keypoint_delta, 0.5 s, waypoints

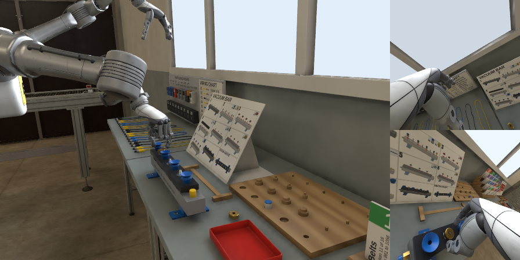R -139 299 1020, 0 100 0, 88 0 -48, 25, tips 14 22 134, 16 79 135, 7 47 80, -11 43 71. L -159 -91 1338, 0 100 0, -84 0 -54, 104, tips 9 10 133, 25 -112 135, 6 -113 135, -11 -113 131. Camera 415, -1 24 97, 100 5 0

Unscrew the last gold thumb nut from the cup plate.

R501520500504500497495500502t500506500i500495500m499500499r500500500 L500500500
